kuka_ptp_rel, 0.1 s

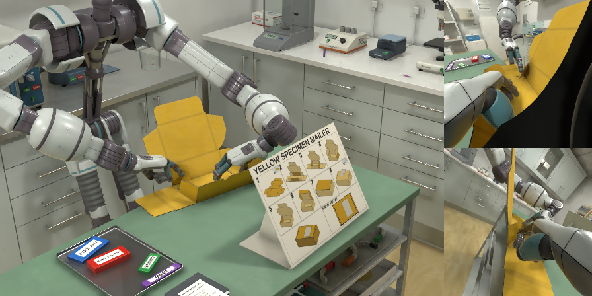R joints 107 63 -128 117 -34 10 100, 534 -154 904, 11 29 -95, 32 89 31, 0, tips 45 96 117, 40 136 149, 7 50 80. L joints 67 24 -54 69 100 -100 -57, 640 65 906, -47 5 -88, 24 97 -7, 82, tips 24 -8 154, 30 -110 155, 7 -110 154. Torso joints 530. Base. Camera 1962 -1328 1905, -63 65 -42, 72 69 -2

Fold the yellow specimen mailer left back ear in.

R: PTP_REL {A1 0.30, A2 0.15, A3 -0.24, A4 -0.23, A5 -0.04, A6 0.11, A7 0.06}
L: GRIP(83.1)
